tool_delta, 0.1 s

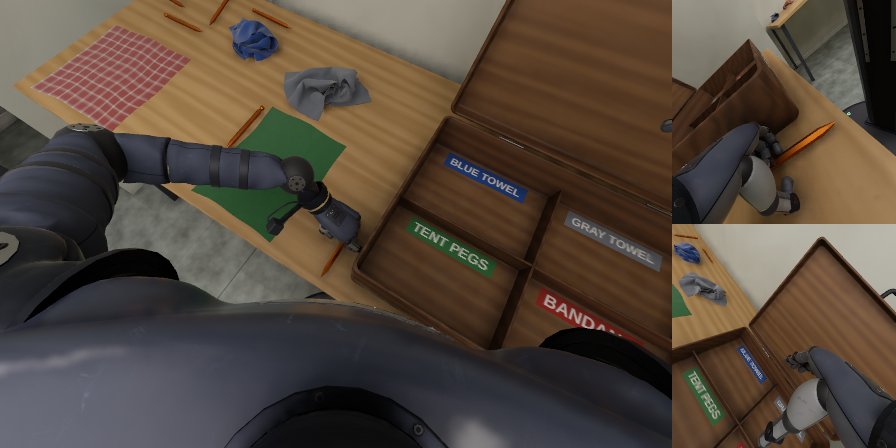R 375 245 158, 0 100 0, 17 0 98, 96, tips 15 -12 123, 21 106 124, 4 106 125, -13 107 122, -28 104 102. L 10 645 204, 4 100 -3, -84 5 54, 21, tips 17 -22 106, 17 -71 108, 6 -43 75, -10 -40 66, -21 -39 59. Base. Head 10 69. Camera 641, 0 93 36, 100 0 0

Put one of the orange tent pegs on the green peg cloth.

R500500500 L500500501500500500496t501498500i500505500m500500500r500500501l501500501 B500500500
